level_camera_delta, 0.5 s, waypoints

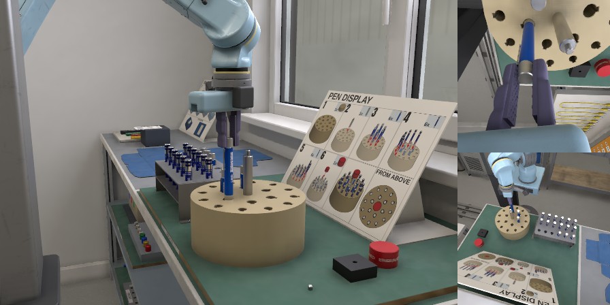R 5 132 766, 0 100 0, 81 0 59, 15. Camera 350, 0 20 98, 100 0 0

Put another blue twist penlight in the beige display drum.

R500511500500500500495
